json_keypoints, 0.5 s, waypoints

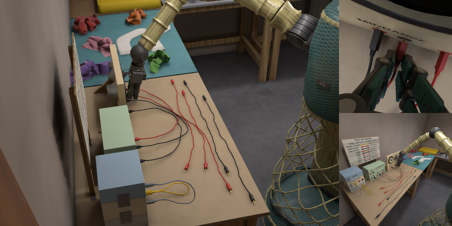R 695 -719 42, 20 -10 -98, -41 -91 1, 13. Base. Camera 1555 804 1193, -47 -66 -59, -80 60 -3
{"arm": {"points": [671.7, -706.4, 159.5, 701.9, -703.6, 42.3, 688.6, -733.6, 42.7]}, "base": [0.0, 0.0, 0.000]}

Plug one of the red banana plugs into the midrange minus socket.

{"arm": {"points": [680.1, -708.7, 160.2, 712.5, -714.0, 44.4, 704.4, -732.2, 44.7]}}
